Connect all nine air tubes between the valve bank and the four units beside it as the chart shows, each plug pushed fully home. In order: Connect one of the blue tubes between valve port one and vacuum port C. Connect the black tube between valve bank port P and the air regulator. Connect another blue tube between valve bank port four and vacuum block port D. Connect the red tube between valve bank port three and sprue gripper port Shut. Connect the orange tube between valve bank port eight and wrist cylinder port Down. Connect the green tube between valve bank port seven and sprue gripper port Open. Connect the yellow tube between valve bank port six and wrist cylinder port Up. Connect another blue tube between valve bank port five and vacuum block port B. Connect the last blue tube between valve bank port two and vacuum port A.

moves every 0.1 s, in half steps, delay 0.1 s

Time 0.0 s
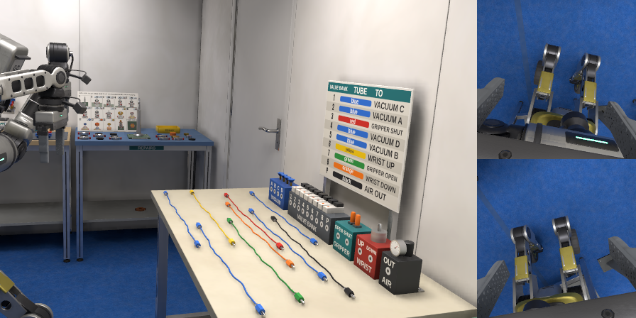C512 R379571579500600500503500400110e350530515 L362556639500600500503500400110e335523702

hold
R505502496501500497500
R510506488500500494500
R525514474499500485500
R538520459500500477500
R549526448502500471500
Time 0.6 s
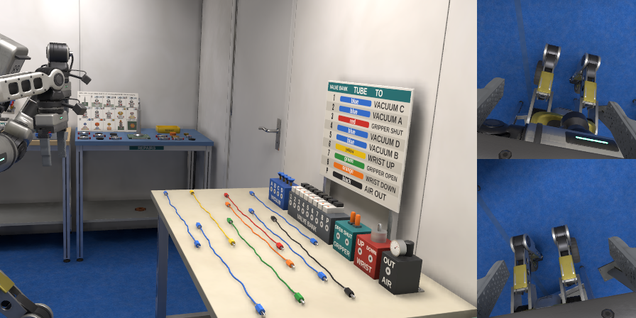C512 R383574575508600500503500400110e349532512 L362556639500600500503500400110e335523702

R554528444502500470500
R552528445500500470500e475534454
R548524451501500472500
R538520459500500477500
R531516468500500481500
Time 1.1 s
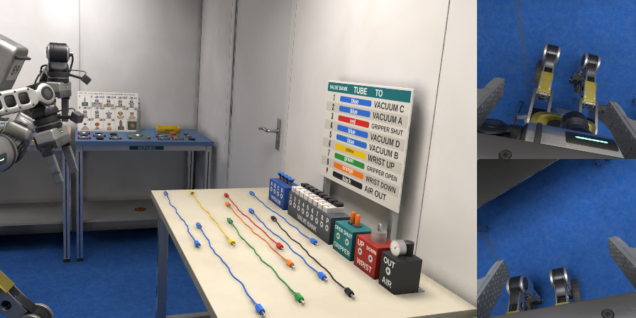C512 R396580561533594501503500400110e343541500 L362556639500600500503500400110e335523702

R522512477499500485500
R514508484501500491500
R507504491501500496500
hold
hold
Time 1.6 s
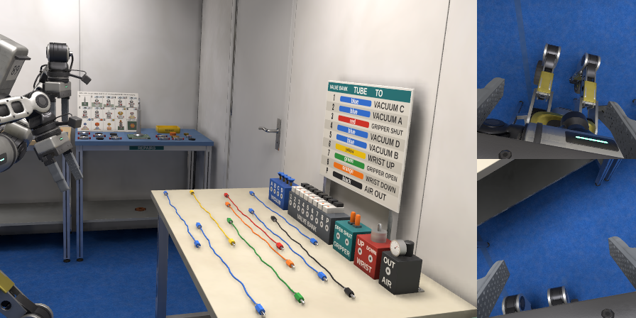C512 R400583556542591501503500400110e341546495 L362556639500600500503500400110e335523702

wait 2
L504502499499502498500
L512504498498506494500
L519506495495510491500
L526510495494512489500e503504508
L533512492495516485500e501504508
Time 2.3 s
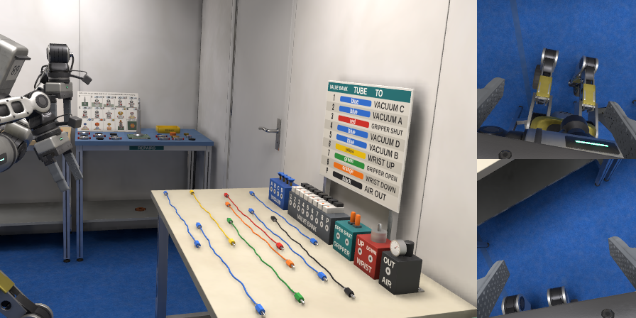C512 R400583557542591501503500400110e341546495 L364556638504600498499498400110e336524703

L542512491495520481500e503506508
L547512489494526477500e504510511
L555512489492530473500e505512515
L561510487493534469500e506514517
L565506485495538463500e506516517
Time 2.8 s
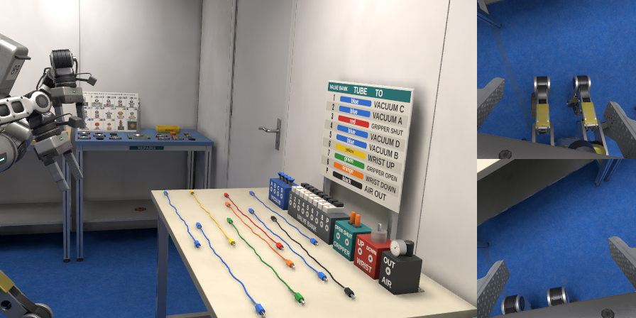C512 R400583557542591501503500400110e341546495 L376560636521597490477495403110e337526705

L568502482499544456500e506518517
L572496481501548451500e507520519
L573488478504552446500e507520521
L573478474507554438500e507522521
L568466469512558432500e507522519
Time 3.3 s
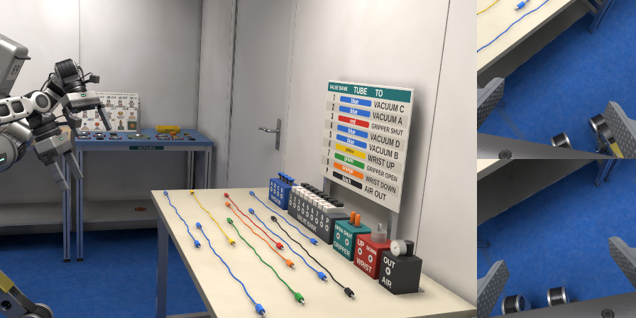C512 R400583557542591501503500400110e341546495 L395560631551582474440512421110e339531710

L559454464516560426500e507524519
L547440460520558419500e507524519
L533428456522556413500e506524517
L517418453522554409500e506522517
L500412453524552406500e505522515
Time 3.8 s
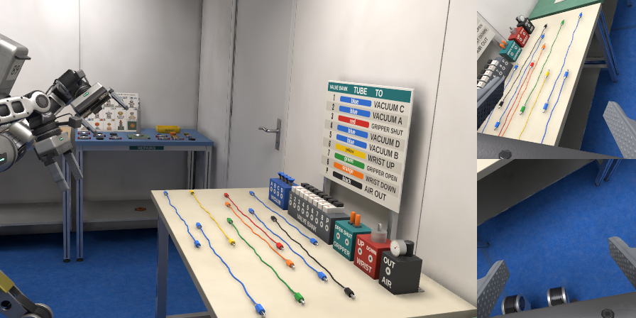C512 R400583557542591501503500400110e341546495 L409546621575542448437569465110e342537715

L479412454525548404500e505520515
L461414457526544401500
L443422459529542398500
L429436462530540396500
L418454466530540396500
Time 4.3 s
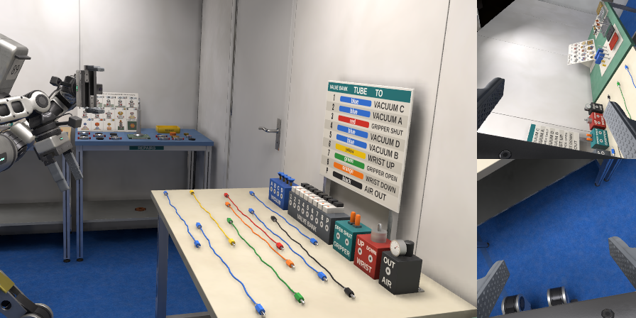C512 R400583557542591501503500400110e341546495 L402524608560494420512599501110e343542718

L411478472533538397500
L407502478535536396500
L410526486537534395500
L419550493537534397500e507520508
L430570502541532400500e509522507
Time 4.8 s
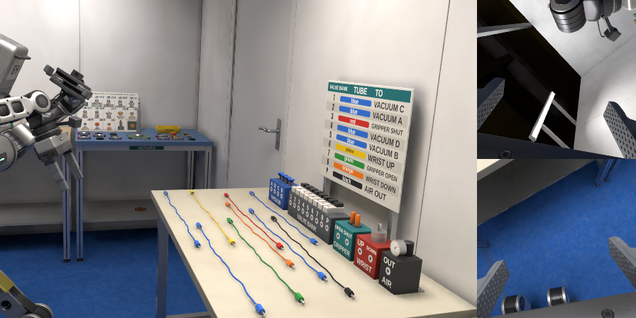C512 R400583557542591501503500400110e341546495 L378520602515485402590542507110e344546720

L445586511542530404500e506520506
L461598521545530405500e505516507
L479606531547530411500e504514505
L498610541549530417500e504514505
L512608551551528422500e504514505
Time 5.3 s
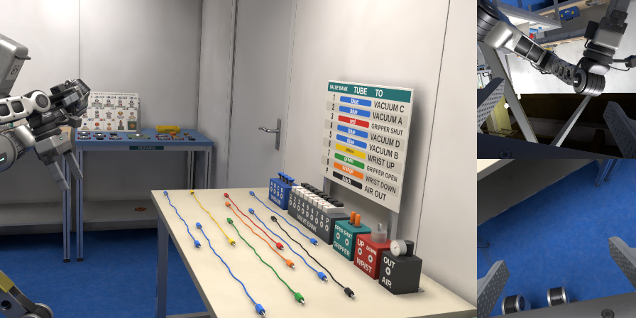C512 R400583557542591501503500400110e341546495 L365544606489525404588457479110e346551723

L526600561550526427500e502512506
L537594567553524434500e502512506
L546584575553520441500e501510504
L552572579551518448500e499510504
L553558581551516452500e499508504
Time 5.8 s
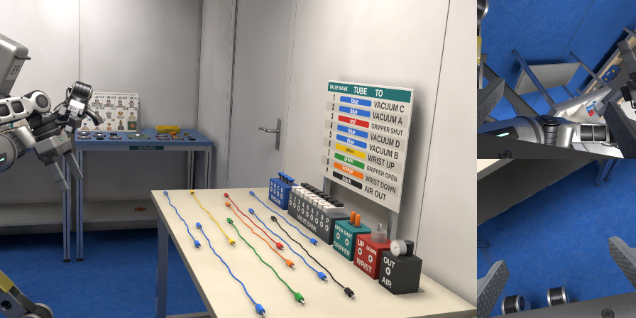C512 R400583557542591501503500400110e341546495 L373570622500570429539434436110e346555724

L553546583551512458500e501508502
L551536582548510463500e501508502
L547526579546508469500e501506502
L542518576542506474500e501506502
L536512570539504479500e501508504
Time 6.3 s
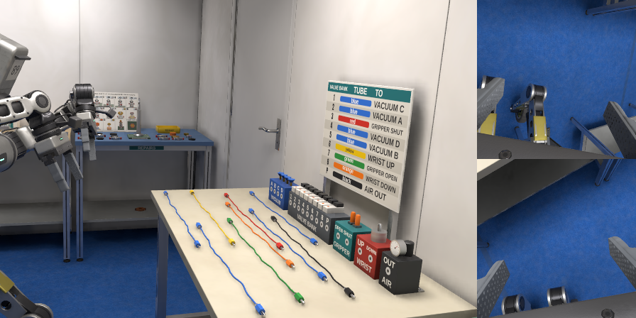C512 R400583557542591501503500400110e341546495 L387582644525590464508461408110e346558726

L531506563534502483500e501506502
L527502556531500485500e501504502
L522500549526500489500e501504502
L517498541523500492500e501504502
L512498532517498494500
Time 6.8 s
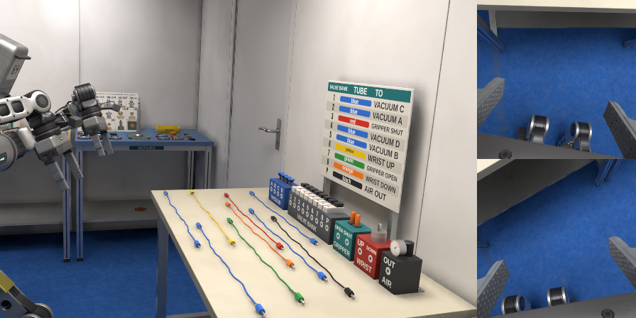C512 R400583557542591501503500400110e341546495 L395583661539592491502490401110e346560726

L508498523513498495500
L505498513508500497500
L502500506504500499500
hold
hold
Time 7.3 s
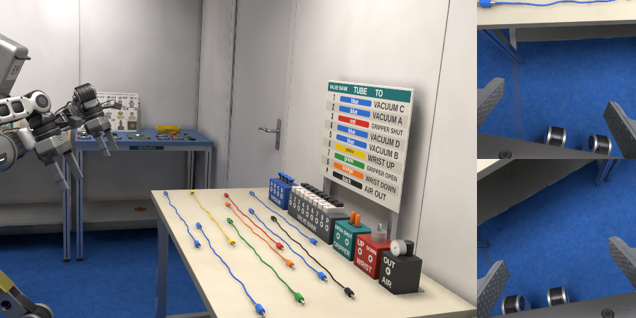C512 R400583557542591501503500400110e341546495 L398583667542591501502500400110e346560726

hold
B500500494
B500500480
B500500462
R499500498500502500500 B500500447
R499500498 L501500497 B500500440
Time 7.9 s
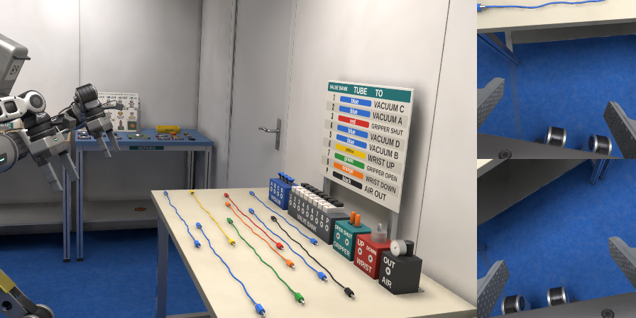C512 R397583551542591499497500400110e334546493 L401583661542591499497500400110e352560724

R499500498 B500500442
B500500451
B500500467
R501500502 B500500486
L499500503 B504500498
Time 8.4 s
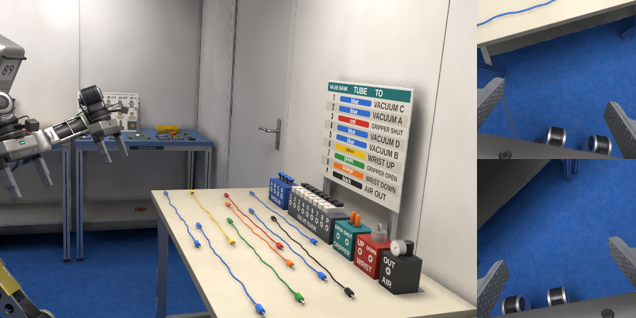C512 R384583533541591491478500403110e312546488 L409583640541591491478500402110e373560711

B512500501
B521500501
B530500500
R503500501 B538500500
B545500500
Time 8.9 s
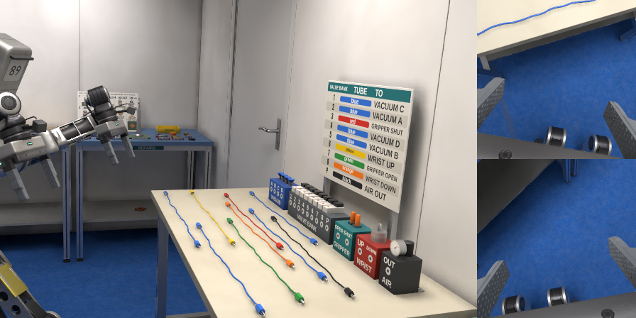C512 R392583531541591490477500403110e319546486 L416583639541591491478500402110e381560709

B551500500
B557500500
B562500500
B565500500
B568500500
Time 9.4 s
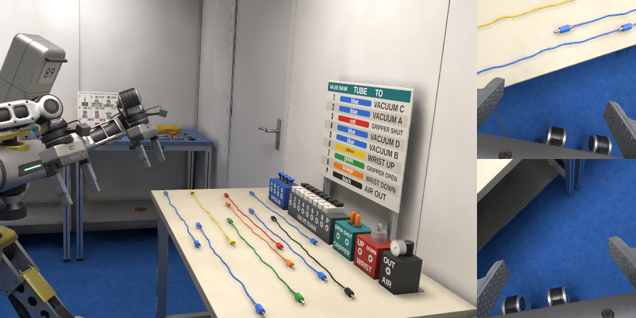C512 R420583525541591490477500403110e347546480 L444583632541591491478500402110e409560703

B570500500
B571500500
B570500500
B569500500
B567500500
